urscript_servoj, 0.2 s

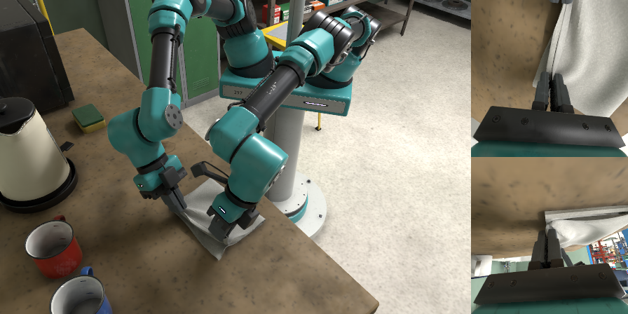R joints -6 58 60 11 50 -69, 820 -132 36, 21 49 -85, -92 40 0, 2. L joints -17 71 40 -2 57 80, 860 -21 37, 21 -37 -91, -86 37 -35, 8. Camera 1313 131 679, -71 -19 -68, -26 97 0
servoj([-0.1036, 1.0079, 1.0471, 0.1946, 0.8653, -1.2042]) # right
rq_move(249) # right
servoj([-0.3048, 1.2453, 0.6906, -0.0334, 0.9953, 1.3987]) # left
rq_move(234) # left

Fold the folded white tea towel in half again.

servoj([-0.1018, 1.0127, 1.0410, 0.1939, 0.8660, -1.2047]) # right
rq_move(200) # right
servoj([-0.3036, 1.2525, 0.6810, -0.0303, 0.9974, 1.3960]) # left
rq_move(201) # left
